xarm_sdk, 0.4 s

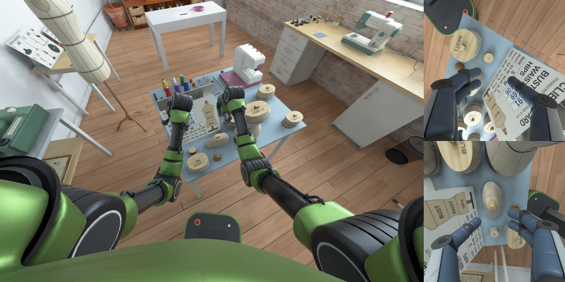R 681 -10 262, -2 -1 -100, -84 -54 2, 45, tips 0 -32 146, 12 31 146, -12 31 146. L 567 225 292, 1 0 -100, 57 82 0, 45, tips 0 32 145, 12 -30 147, -12 -30 146. Base. Camera 103 7 926, 52 5 -85, 9 -100 0
right.set_servo_cartesian([681.2, -9.7, 262.5, 178.6, -0.1, -57.5])
right.set_gripper_position(306)
right.move_thumb(0.0, -31.8, 145.6)
right.move_index(11.5, 30.6, 146.4)
right.move_middle(-11.5, 30.7, 146.4)
left.set_servo_cartesian([567.1, 224.6, 292.0, 179.9, 0.3, 145.0])
left.set_gripper_position(304)
left.move_thumb(0.0, 31.7, 145.4)
left.move_index(11.5, -30.3, 146.6)
left.move_middle(-11.5, -30.5, 146.5)
base.move(0.0, 0.0, 0.0)

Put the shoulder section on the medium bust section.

right.set_servo_cartesian([673.6, 15.9, 147.2, 179.7, 0.0, -57.2])
right.set_gripper_position(305)
right.move_thumb(0.0, -31.6, 145.5)
right.move_index(11.5, 29.9, 146.6)
right.move_middle(-11.5, 30.0, 146.6)
left.set_servo_cartesian([567.2, 224.5, 291.9, 179.9, 0.3, 145.0])
left.set_gripper_position(305)
left.move_thumb(0.0, 32.3, 145.4)
left.move_index(11.5, -30.4, 146.5)
left.move_middle(-11.5, -30.6, 146.4)
base.move(0.1, -0.2, 0.0)
